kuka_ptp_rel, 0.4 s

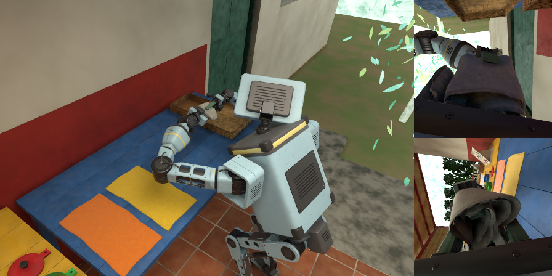R joints 110 34 -58 90 140 -56 14, 549 -12 246, -13 98 -12, 35 -7 -93, 56. L joints 122 40 -75 108 117 -22 135, 547 -21 251, 23 -97 -13, 93 17 34, 36. Torso joints 280. Base. Camera -439 1012 1090, 56 -59 -59, -70 -71 5

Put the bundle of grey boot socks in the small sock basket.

R: PTP_REL {A1 0.44, A2 0.19, A3 0.21, A4 0.43, A5 -0.01, A6 0.15, A7 0.88}
R: GRIP(36.4)
L: GRIP(36.6)
